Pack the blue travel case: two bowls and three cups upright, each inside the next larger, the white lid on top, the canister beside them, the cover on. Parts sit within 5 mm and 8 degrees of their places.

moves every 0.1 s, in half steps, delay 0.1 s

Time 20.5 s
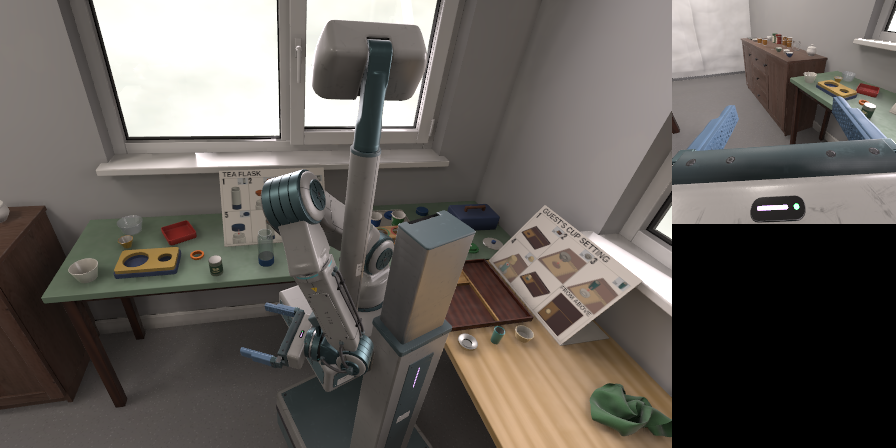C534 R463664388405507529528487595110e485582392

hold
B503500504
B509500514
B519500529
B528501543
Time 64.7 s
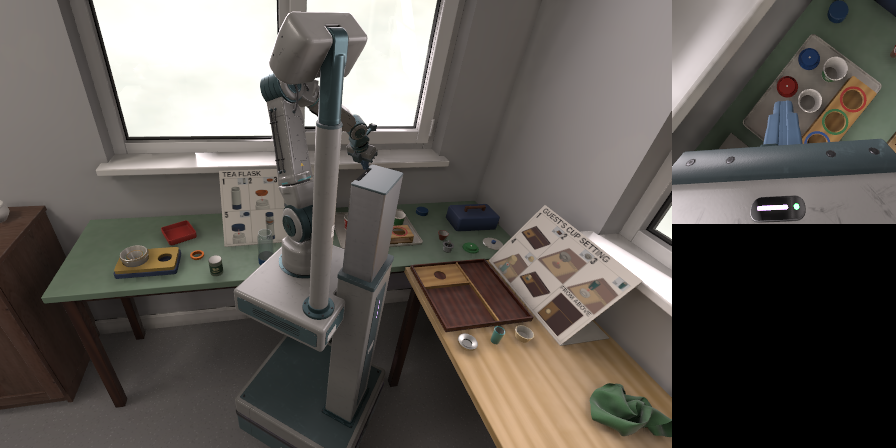C534 R544659590531586541579500439000e466564518

R640568467500530500500
R637572466502530499500
R635576466500530497500
R632578466499528498500
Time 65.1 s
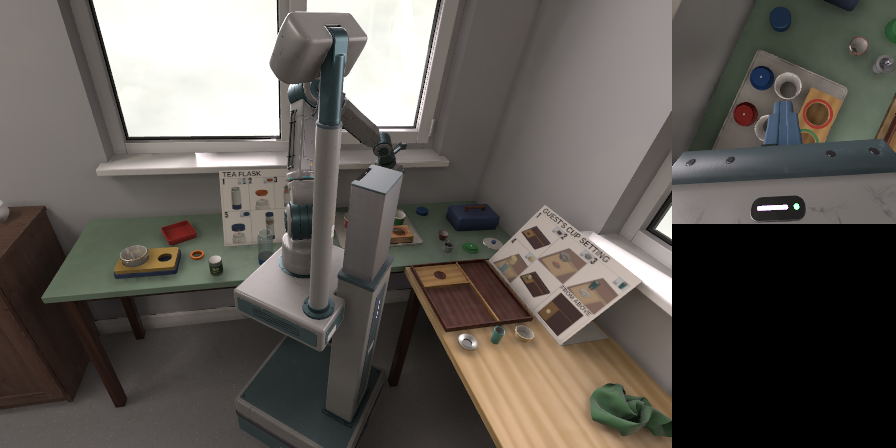C534 R575673583540586532563500422000e485573535

R633578467500528500500
R633578467502528499500
R626576468502526499500
R608570474500522500500
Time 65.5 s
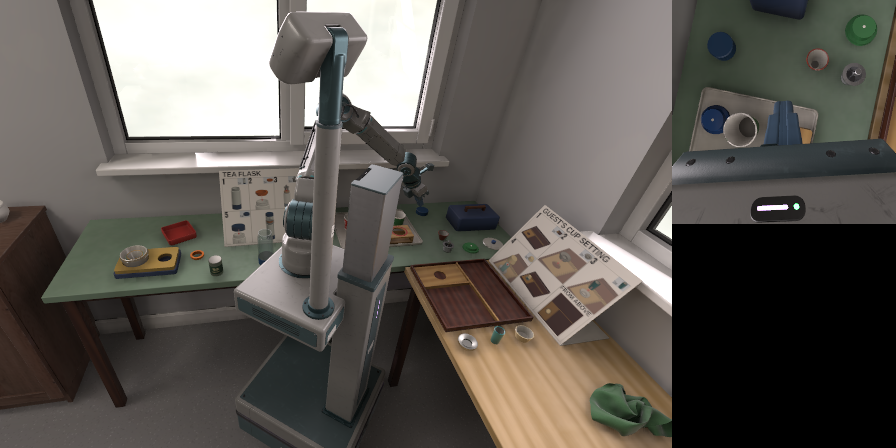C534 R604690575546586523544500410000e506590548

R585562483500516500500
R554552495500508497500
R528536504
R508516507
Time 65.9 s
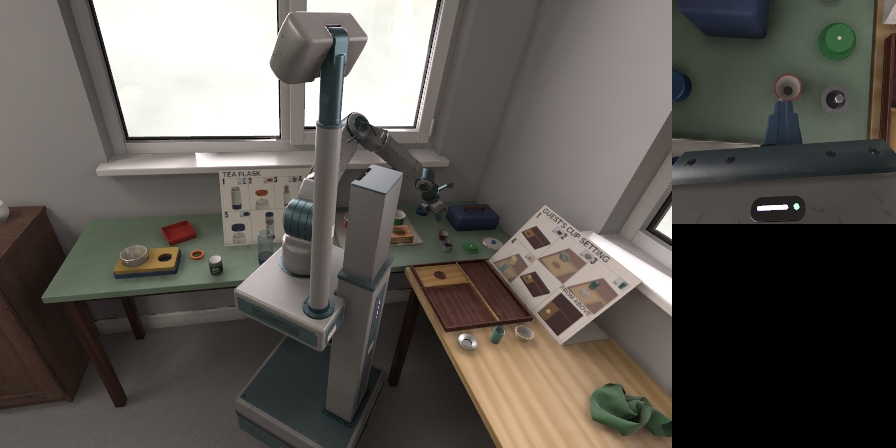C534 R623704570548586516532500405000e521606554

R501504504500500500500
hold
hold
R516518505
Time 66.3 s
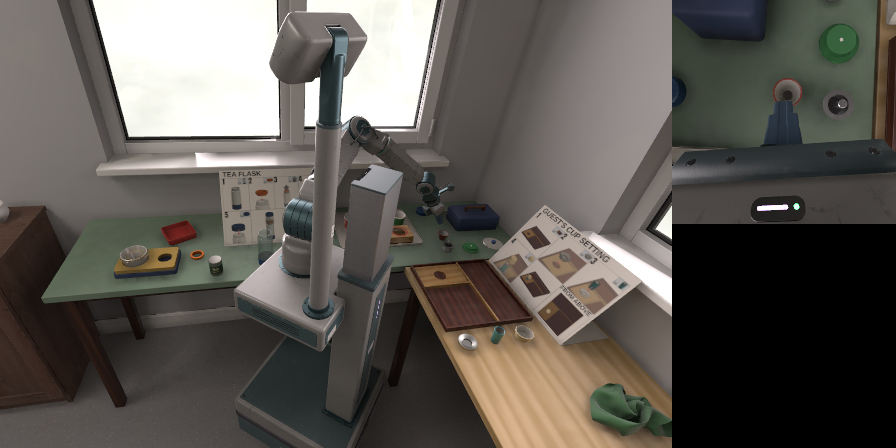C534 R624706571548586516532500405000e523608554

R535540506
R535558503
R525560504
R514550502500498500500
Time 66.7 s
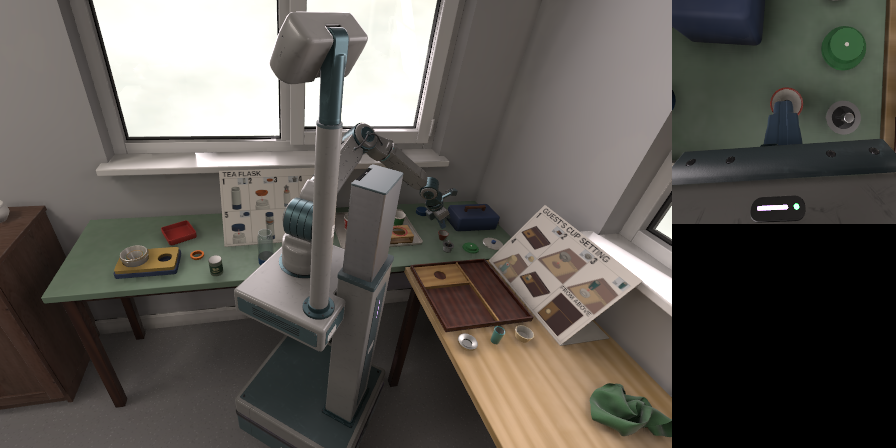C534 R629714572548586516532500405000e528615555

R507536502
R503518500
hold
hold
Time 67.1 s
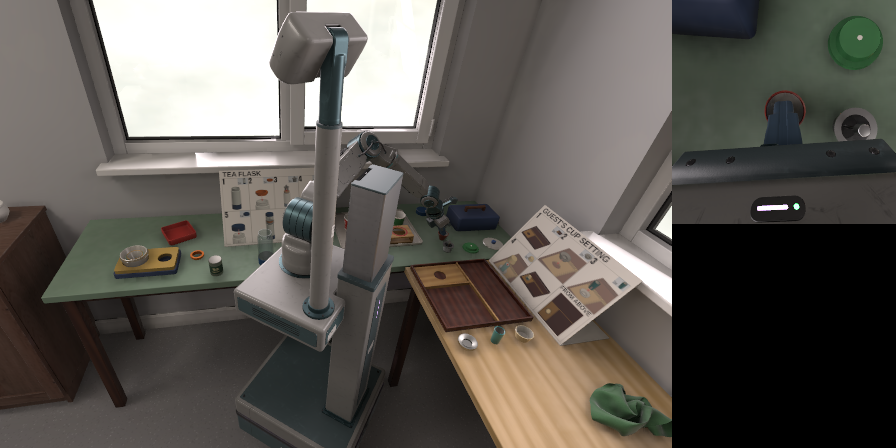C534 R631722573548586517533500406000e532621555

hold
R500500500500500500510
hold
hold
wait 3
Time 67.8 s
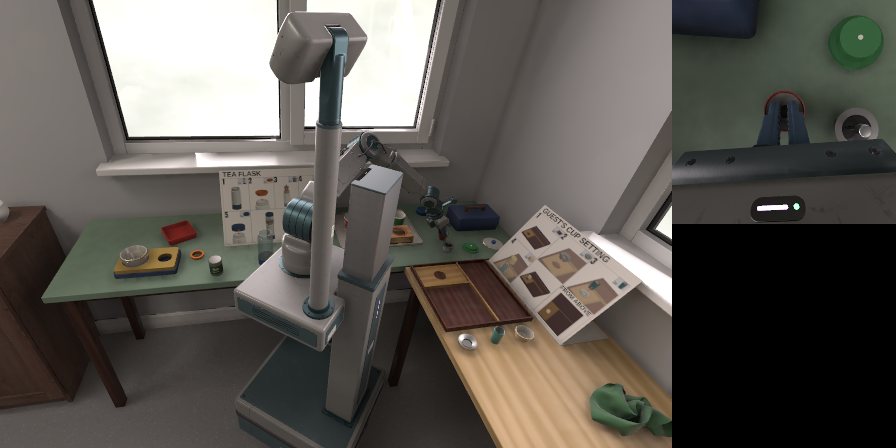C534 R632722573548586517533500406009e532621555

R500486500500500500507
R500460500
R493428500
R481396502500498500500
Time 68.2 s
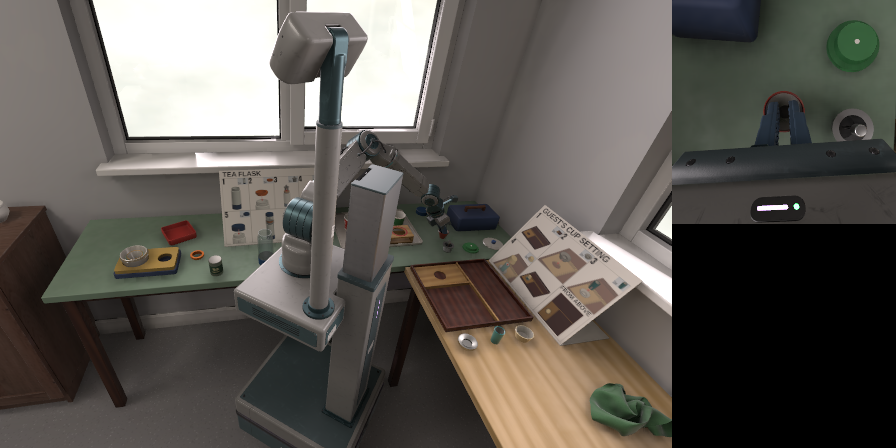C534 R632718573548586517533500406011e531619555

R456380505500492500500
R423380511500486500500
R394394515500480500500
R372410519498476501500e399392459
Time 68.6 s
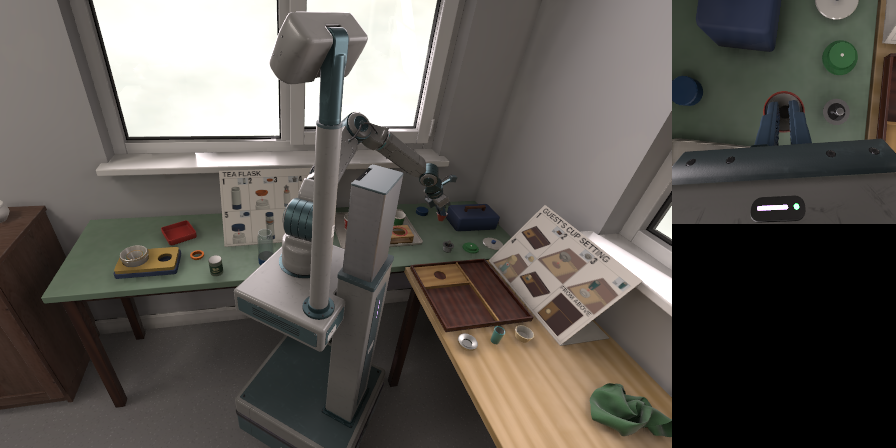C534 R622695574547586520538500408011e518601552

R362422519498474501500
R357426520498474501500
R354430520498474501500
R356430519498472501500
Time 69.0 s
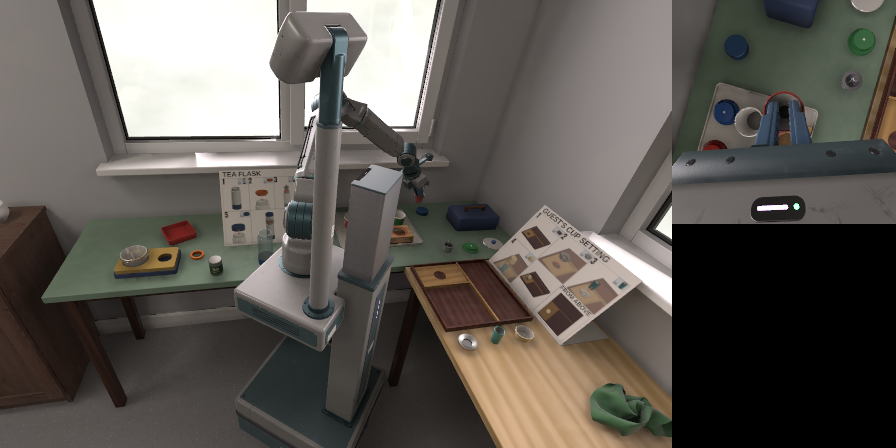C534 R594676578543586528555500416011e496580542

R359432519498472501500
R359436519500472500500
R360442521500472500500
R368448517498474501500e437466410
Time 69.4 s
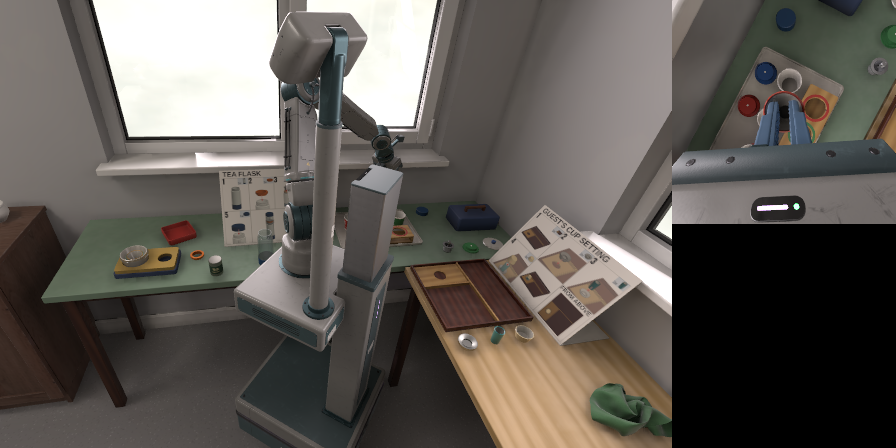C534 R563661582537586536571499430011e476566524

R372454516498474501500e446474415
R370458518498472501500e445484424
R364460520498470501500e425500441
R354466520500466500500e418510444
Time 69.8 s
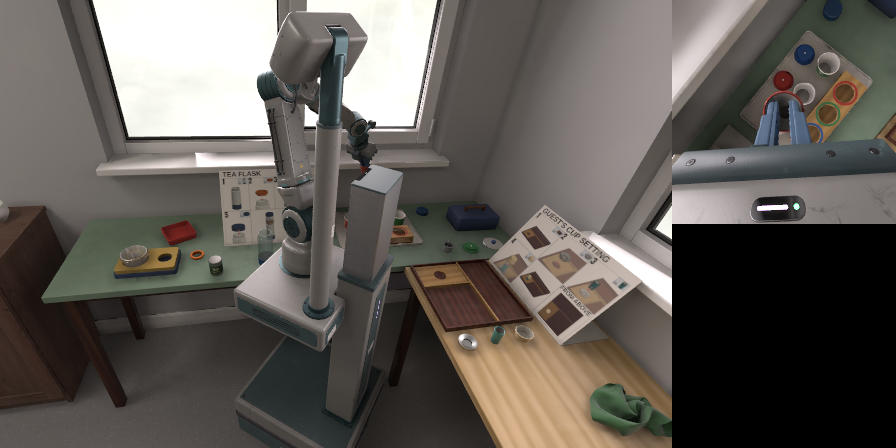C534 R535651585528586542584499445011e463560505

R344470520500462500500e430510437
R339480519500458500500
R338490517501456502500
R334496510501454502500
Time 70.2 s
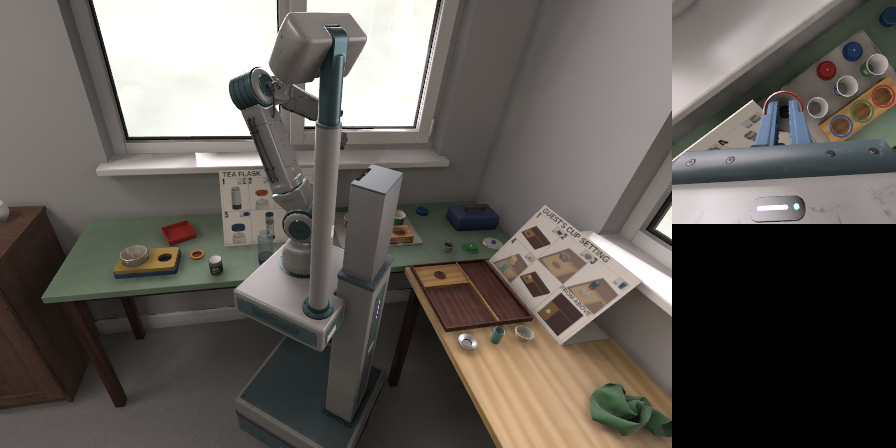C534 R502645588516586548595499470011e448562492

R332498499500454500500
R334500485500452500500
R335500474500452503500e505494444
R340498461500452503500e512494443
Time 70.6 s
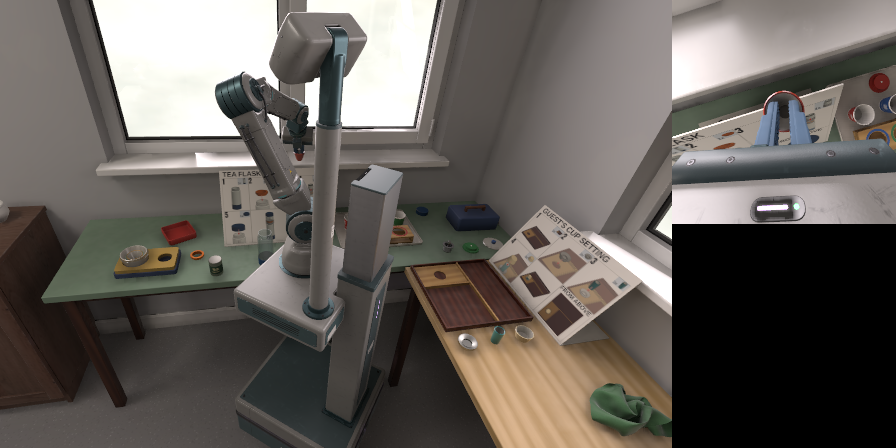C534 R467645588499586550600499503011e443563480

R341498449500452500500e511496444
R346502436500454500500
R352506427500454503500
R357514420500454503500
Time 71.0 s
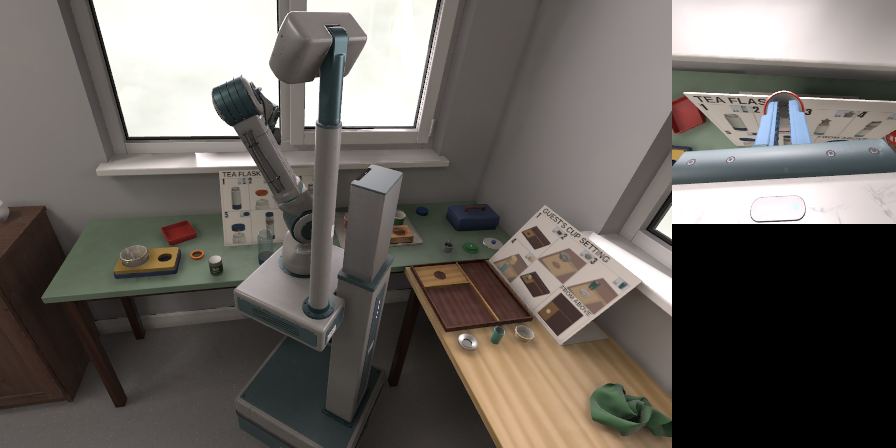C534 R433645577482587547593499537011e444562467

R360524415500456500500
R364538413500458500500
R370550410500460503500
R377558410500462503500e506496511
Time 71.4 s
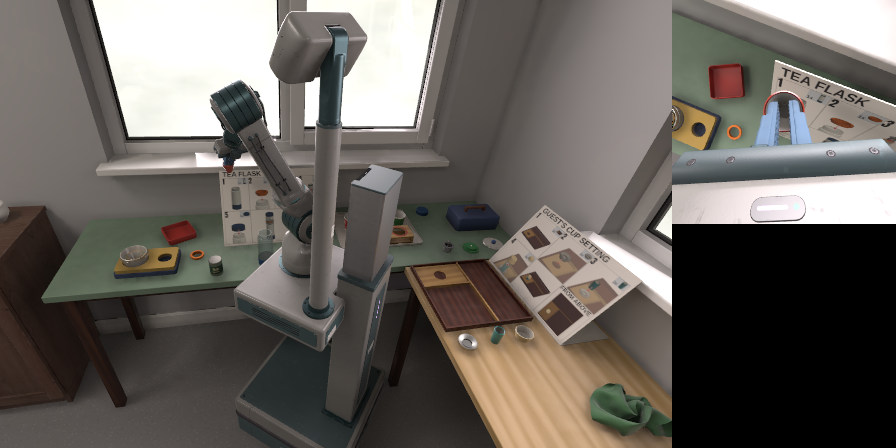C534 R403650558468587538576499565011e446563460

R383564408500464500500e492502516
R387572407500464500500e471512515
R390578408500466503500e454522512
R393582408500468503500
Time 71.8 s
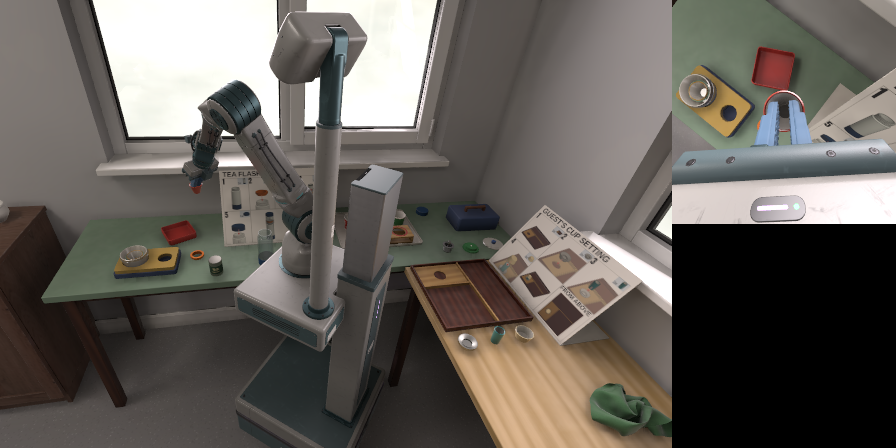C534 R378664538459587528556500583011e443564461

R396584408500468503500
R397586407498468501500
R398586409500468500500e426558488
R406582416501470502500e430564483
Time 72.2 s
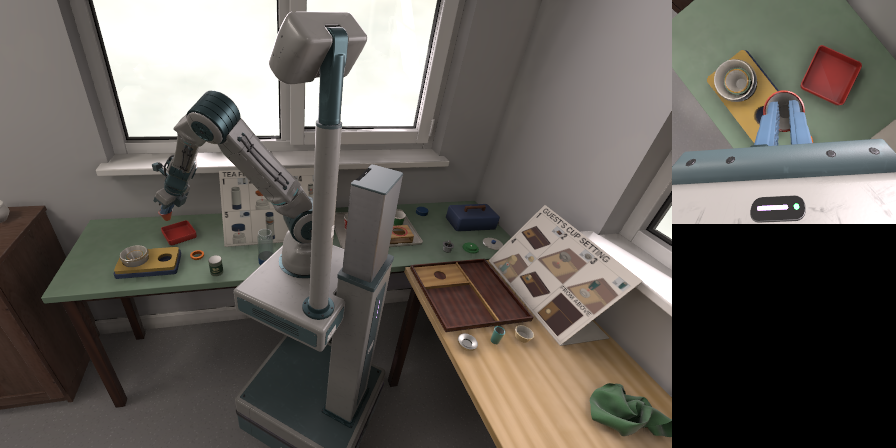C534 R356682518453587517535500594011e429572462

R417574427500476503500e439562486
R439560453498484501500
R462548476
R481530492
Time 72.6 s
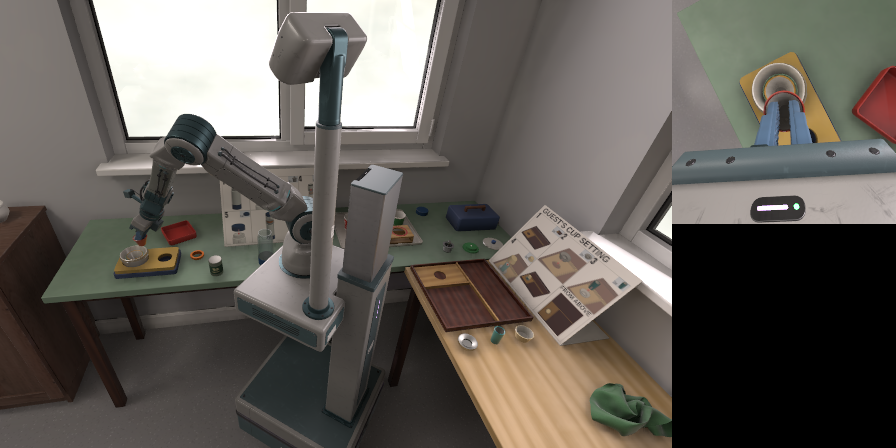C534 R339698503451587509518500598011e416585458

R494512499
hold
hold
R486512505500498500500
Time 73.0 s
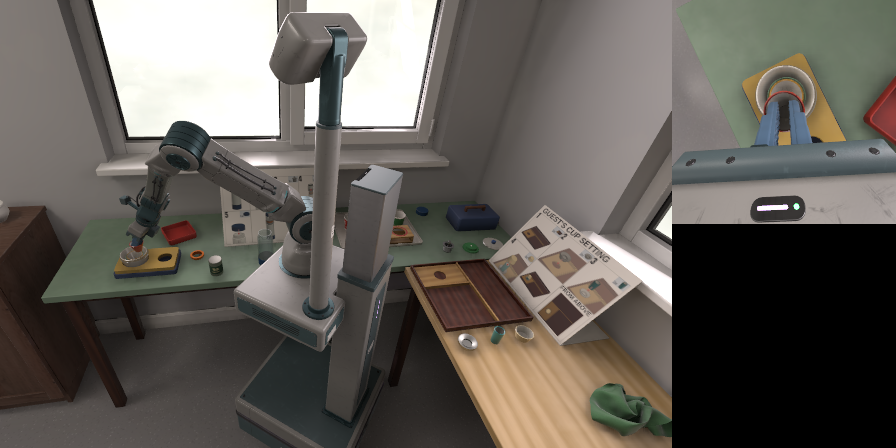C534 R337702501451587508518501598011e414588458

R473524508
R472538509500500500500
R479544506
R488542504
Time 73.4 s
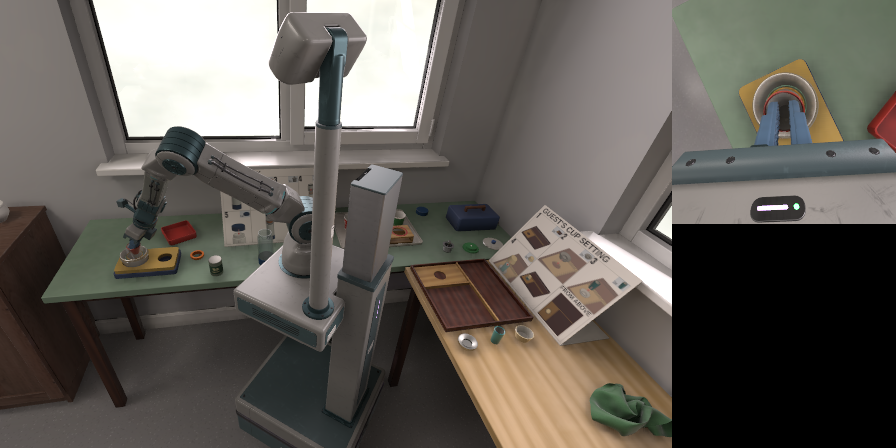C534 R333707503451587508517501599011e409593459

R496534501
R499524498
R500520500
hold
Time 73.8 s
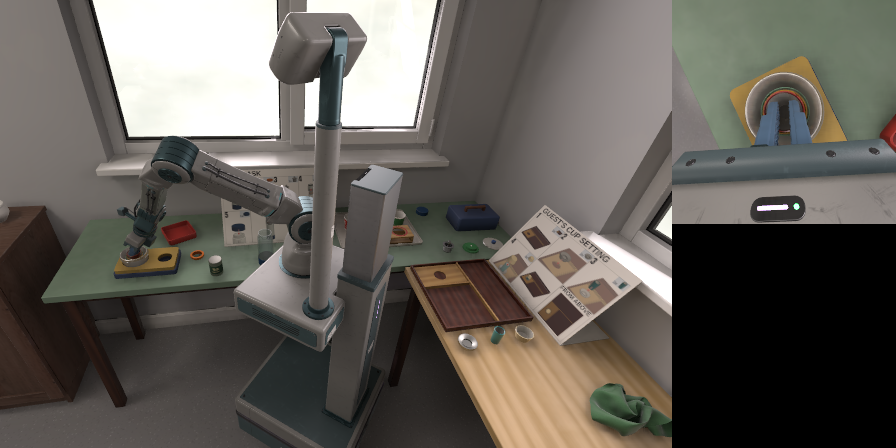C534 R331715503451587508517501599011e405599460

R501504502
hold
hold
R500500500500500500494
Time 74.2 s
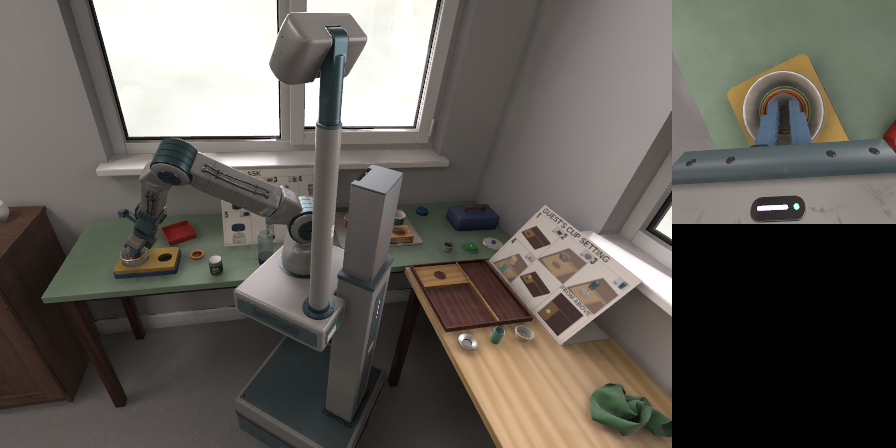C534 R331716503450586508517501599011e405600460

R500500500500500500494
hold
hold
R500496500
R500474500
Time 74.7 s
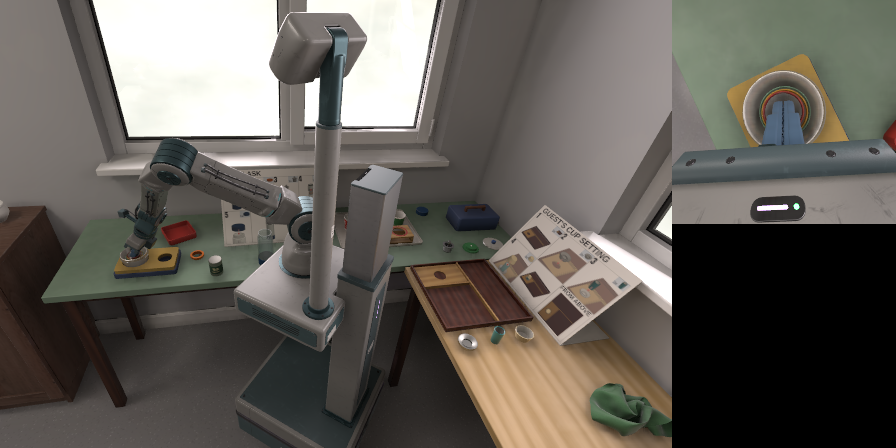C534 R331716503450586508517501598000e405600460

R504448502e522464496
R516422511500504500500e536448495
R527412522500508500540
R546420541500512500540
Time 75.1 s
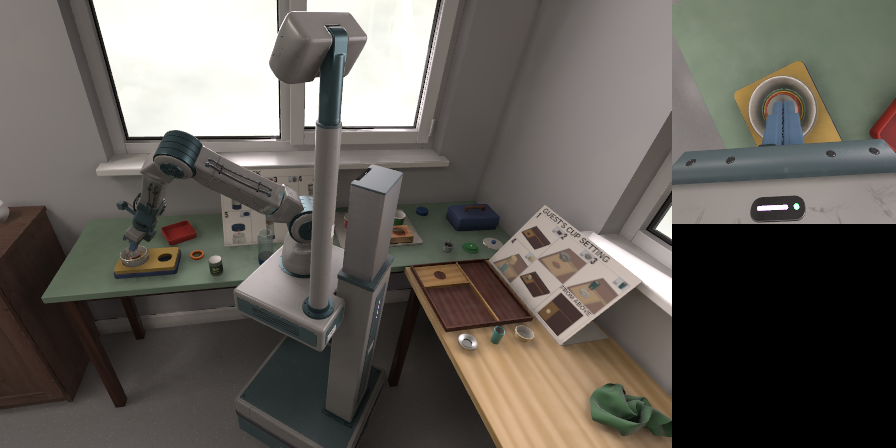C534 R332706504450586509518501598000e409593460

R564432555500516500524
R570438560500518500500
R571438561500518500500
R571440561500518500500
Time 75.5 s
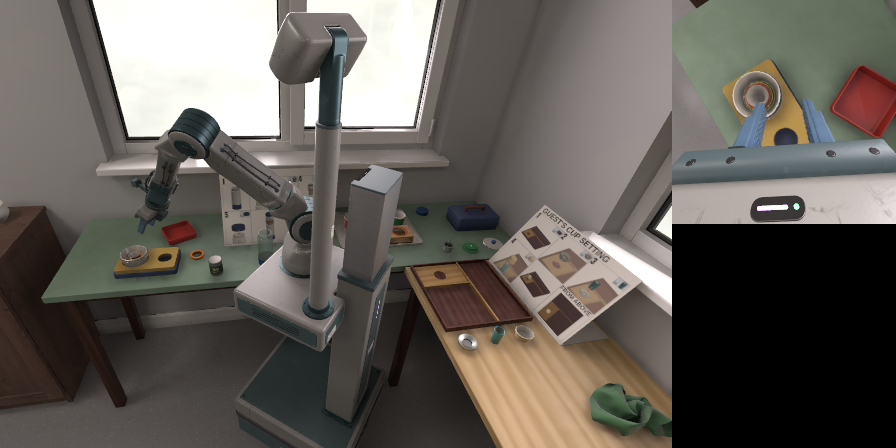C534 R344690514451586514529501596042e420580462

R573440560500520500500
R574442562500520500500e548464501
R575444563502520499500e544468502
R577448565502520499500e544470505
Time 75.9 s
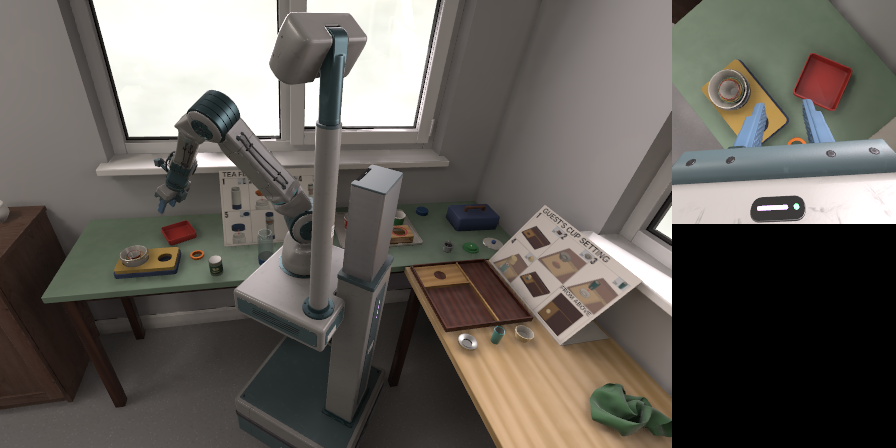C534 R360677528453586521542501591042e432570465

R576450568500520500500
R578454567500520500500
R579456568500522500500
R581458567502522499500
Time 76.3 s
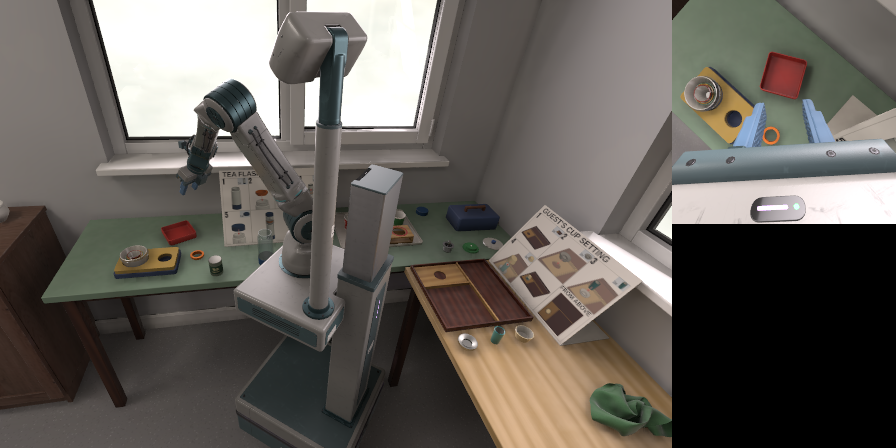C534 R376666542456586528555501584042e442564467

R582460568502520499500
R582462568500520500500
R583464570500522500500
R583466570502522499500
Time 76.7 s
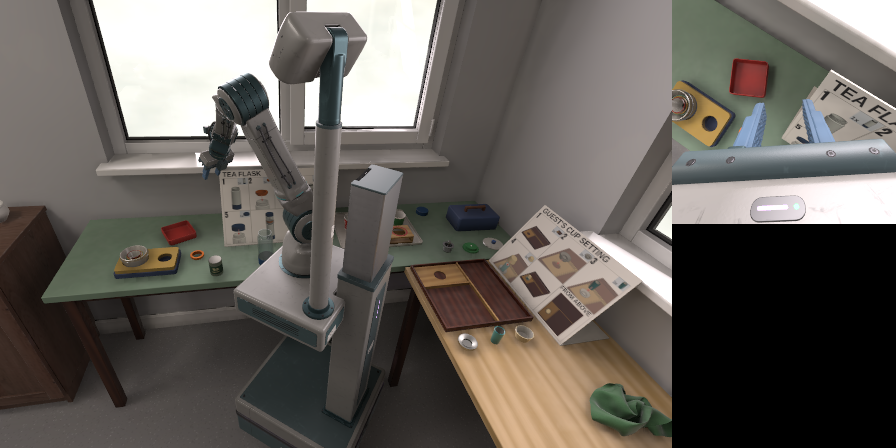C534 R394657557461585534567501574042e449560469

R583468570502522499500
R583472570501522502500
R578474567501520502500
R561478551502516499500
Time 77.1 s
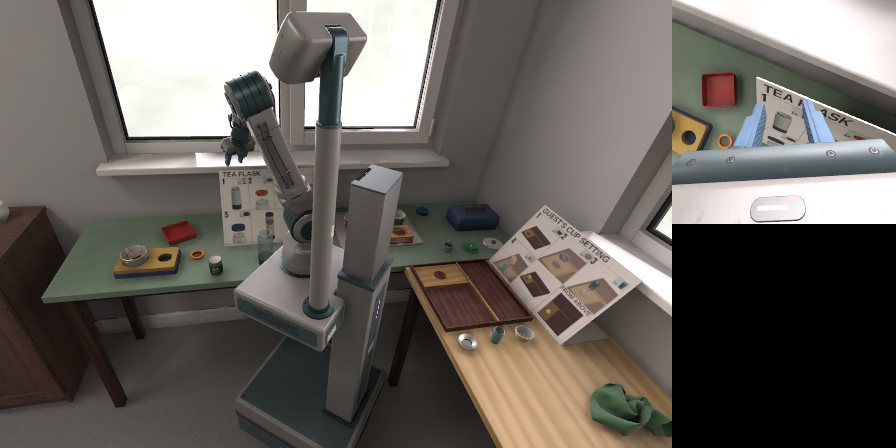C534 R412650572467585541578501562042e451559473

R541486534502512499500
R522494519
R508498507500502500500
hold
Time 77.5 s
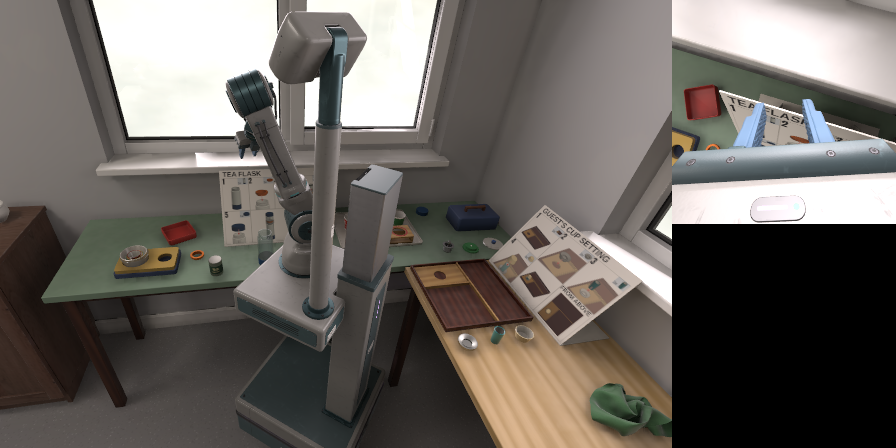C534 R421647581471585544584500555042e451559476

R499500498
hold
B496500493
B489500481
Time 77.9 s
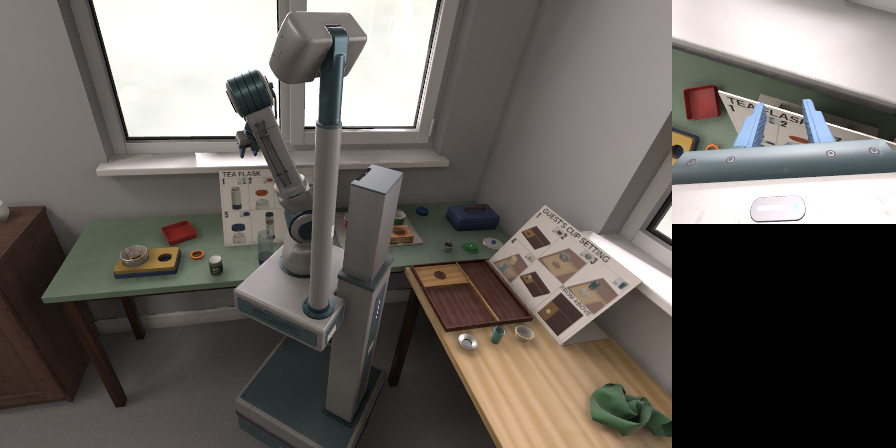C534 R422647581471585544584500555042e450559476

R503498500 B480501466
R506498501 B473501453
B466502443
B461502435
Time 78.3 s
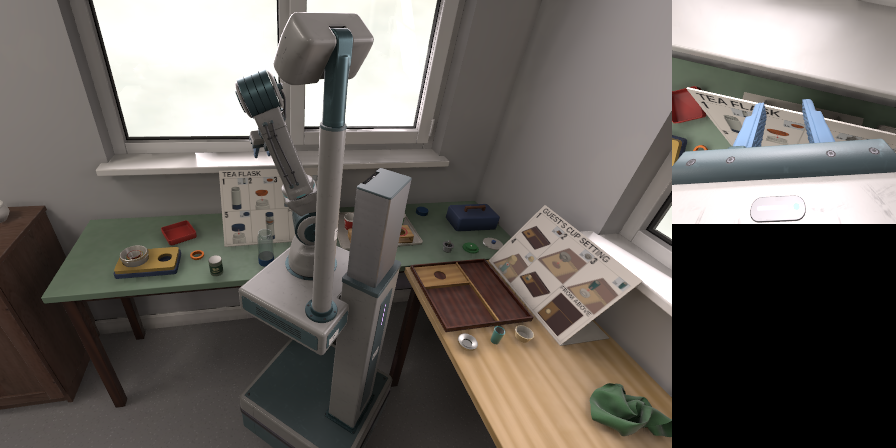C534 R438647584475585547588500547042e458559477

R503498500 B458503429
B456503425
B455503425
B456503428
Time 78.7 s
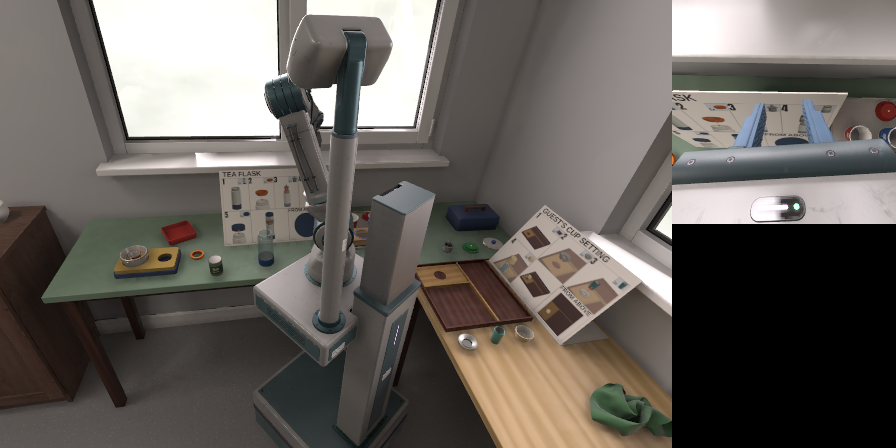C534 R479647584485585551596500528042e475559476

B459503432
B464502439
B470502449
B476501460
